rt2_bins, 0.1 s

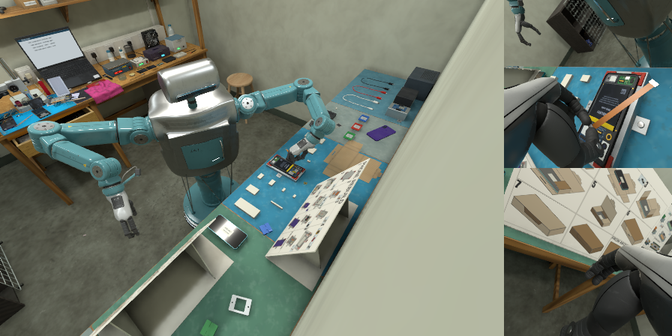R 472 -324 97, 0 0 -100, 100 0 0, 75, tips 15 2 124, 21 91 125, 4 92 125. L 383 393 58, 1 2 -100, 0 100 2, 1, tips 19 -34 107, 19 -56 107, 6 -45 63. Base. Camera 1029 -52 846, -64 22 -73, 35 94 -2

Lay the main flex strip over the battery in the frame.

0 128 128 128 128 128 128 57 128 128 128 128 128 128 128 128 128 128 128 128 128 128 128 255 128 128 128 128 128 128 128 128 128 129 127 128
